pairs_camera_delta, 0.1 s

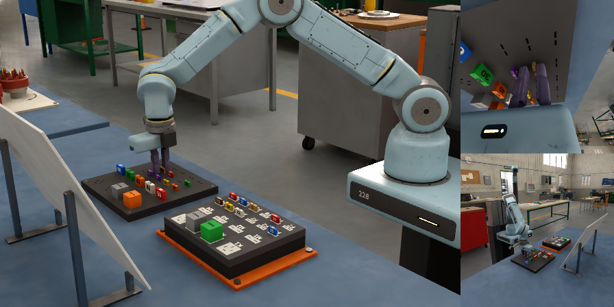R -158 29 1381, 3 94 35, 79 -24 56, 14. Base. Camera 537, -2 -94 -35

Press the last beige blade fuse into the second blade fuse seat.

position x=-1 y=+0 z=+0 | base forward=+0 left=+0 turn_left=+0.0
